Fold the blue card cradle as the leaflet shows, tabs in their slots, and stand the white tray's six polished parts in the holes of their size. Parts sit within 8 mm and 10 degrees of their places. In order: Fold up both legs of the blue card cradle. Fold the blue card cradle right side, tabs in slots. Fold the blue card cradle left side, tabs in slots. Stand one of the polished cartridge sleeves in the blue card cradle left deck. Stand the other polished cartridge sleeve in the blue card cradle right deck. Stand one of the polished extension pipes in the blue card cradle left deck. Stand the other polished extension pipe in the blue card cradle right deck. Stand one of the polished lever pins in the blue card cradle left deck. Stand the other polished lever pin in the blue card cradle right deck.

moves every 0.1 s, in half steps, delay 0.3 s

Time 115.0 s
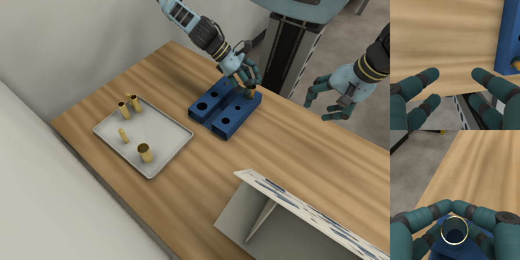C556 R544625377573561468460500408000t519491626i519503624m481521630r481478630e472591463 L578608341479596517427473563037t519527632i519474631m481474631r481526632e665558346

R501512504
R499512503
R499512503
R499512503
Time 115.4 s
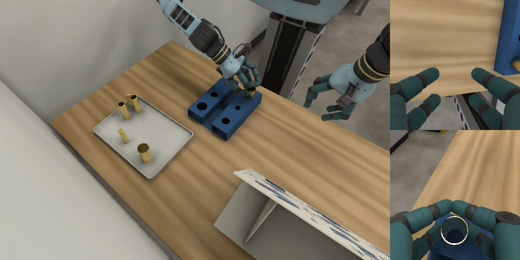C556 R544627377573561468460499408000t519491626i519503624m481521630r481478630e472592463 L578608341479596517427473563037t519527632i519474631m481474631r481526632e665558346

R501512502
R501510502
hold
R501498502
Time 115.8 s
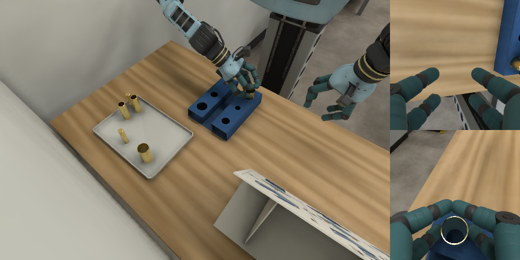C556 R544629377573561468460499408000t519491626i519503624m481521630r481478630e473593463 L578608341479596517427473563037t519527632i519474631m481474631r481526632e665558346

hold
hold
hold
hold
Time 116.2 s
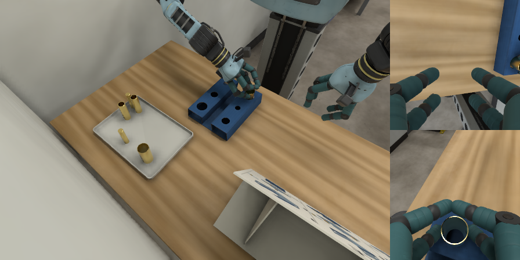C556 R544630377573561468460499408000t519491626i519503624m481521631r481478630e473593463 L579608341479596517427473563037t519527632i519474631m481474631r481526632e665558346

hold
R500500504t500503499i500495498m500474489r500526489
Rt500496502i500504502m500484494r500517494
Rt500483504i500520506m500501499r500500499
Rt500476505i500529507m500512501r500489501
Ri500526505m500513501r500487501
Rt500490501m500512501
